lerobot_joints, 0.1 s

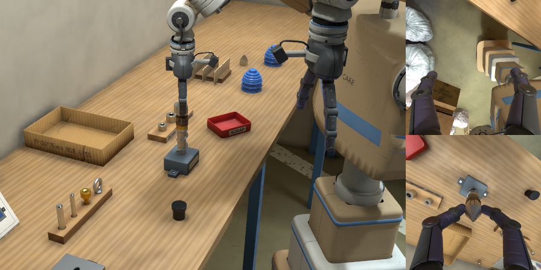R joints 126 -3 -131 71 -60 46 79, 461 -116 176, 0 0 -100, 8 100 0, 23, tips 0 -20 146, 0 19 146. L joints -11 146 50 114 -83 59 -119, 280 301 345, 0 0 -100, 0 -100 0, 126, tips 0 75 146, 0 -74 147. Torso joints 497. Base. Camera 595 1052 753, -14 -86 -49, -99 15 3
{"right_j1.pos": 126.1, "right_j2.pos": -3.3, "right_j3.pos": -131.2, "right_j4.pos": 71.0, "right_j5.pos": -59.6, "right_j6.pos": 46.4, "right_j7.pos": 78.9, "right_grip.pos": 18, "right_thumb_x.pos": 0.0, "right_thumb_y.pos": -20.1, "right_thumb_z.pos": 145.9, "right_index_x.pos": 0.0, "right_index_y.pos": 19.5, "right_index_z.pos": 146.4, "left_j1.pos": -10.5, "left_j2.pos": 146.4, "left_j3.pos": 50.5, "left_j4.pos": 113.8, "left_j5.pos": -82.5, "left_j6.pos": 59.5, "left_j7.pos": -119.1, "left_grip.pos": 100, "left_thumb_x.pos": 0.0, "left_thumb_y.pos": 74.6, "left_thumb_z.pos": 146.0, "left_index_x.pos": 0.0, "left_index_y.pos": -74.0, "left_index_z.pos": 146.6, "t1.pos": 496.8, "forward.pos": 0.0, "left.pos": 0.0, "turn_left.pos": 0.0}

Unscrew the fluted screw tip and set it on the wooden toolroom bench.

{"right_j1.pos": 126.3, "right_j2.pos": -3.9, "right_j3.pos": -131.9, "right_j4.pos": 70.6, "right_j5.pos": -59.0, "right_j6.pos": 47.0, "right_j7.pos": 52.1, "right_grip.pos": 6, "right_thumb_x.pos": 0.0, "right_thumb_y.pos": -4.8, "right_thumb_z.pos": 140.0, "right_index_x.pos": 0.0, "right_index_y.pos": -4.8, "right_index_z.pos": 136.5, "left_j1.pos": -10.6, "left_j2.pos": 146.3, "left_j3.pos": 50.5, "left_j4.pos": 113.8, "left_j5.pos": -82.5, "left_j6.pos": 59.4, "left_j7.pos": -119.0, "left_grip.pos": 100, "left_thumb_x.pos": 0.0, "left_thumb_y.pos": 74.6, "left_thumb_z.pos": 146.0, "left_index_x.pos": 0.0, "left_index_y.pos": -74.0, "left_index_z.pos": 146.6, "t1.pos": 497.0, "forward.pos": 0.0, "left.pos": 0.0, "turn_left.pos": 0.0}
